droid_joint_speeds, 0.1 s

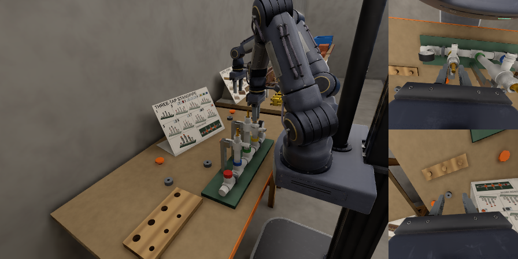R joints 9 33 -6 79 -18 64 7, 522 -361 242, -1 0 -100, 23 97 0, 44. L joints -47 39 2 110 -19 49 65, 306 -67 213, -1 1 -100, 0 100 1, 26. Torso joints 595. Base. Camera 19 824 628, 53 -72 -45, -83 -55 -9

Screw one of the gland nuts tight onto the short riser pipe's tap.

[0.00, 0.00, 0.00, 0.00, 0.00, 0.00, 0.00, 0.60, 0.07, -0.30, 0.07, -0.06, 0.09, 0.25, -0.15, 0.42, -0.001, 0.000, 0.000, 0.00]
